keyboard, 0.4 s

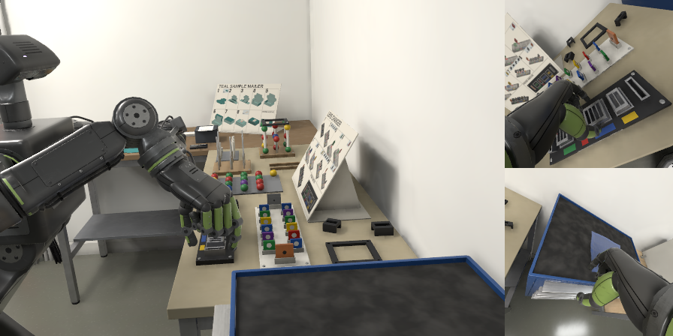R -83 317 654, 0 100 1, 94 0 -33, 36, tips 15 12 124, 15 81 125, 7 44 74, -10 40 66, -21 39 60. L -128 513 1143, 0 100 1, -100 0 -2, 36, tips 15 -12 124, 15 -82 125, 6 -43 73, -10 -41 64, -21 -39 58. Base. Camera 558, -2 29 96, 100 6 0

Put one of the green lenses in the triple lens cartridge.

L> d41 r39 s27 x1 ring 0 0 1
